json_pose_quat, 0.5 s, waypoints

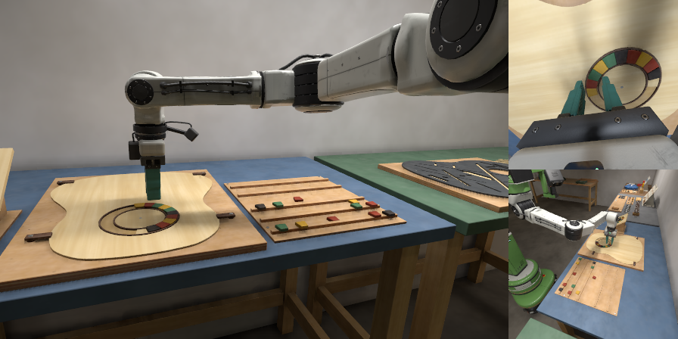R 882 221 45, 1 0 -100, -100 7 -1, 34. Base. Camera 167 315 295, 87 -42 -27, -43 -90 4
{"arm": {"position": [0.882, 0.221, 0.045], "rotation": [0.004, -0.681, 0.732, -0.003], "gripper": 0.034}, "base": [0.000, 0.000, 0.000]}

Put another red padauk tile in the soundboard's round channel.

{"arm": {"position": [0.826, 0.039, 0.060], "rotation": [0.003, -0.681, 0.732, -0.002]}}
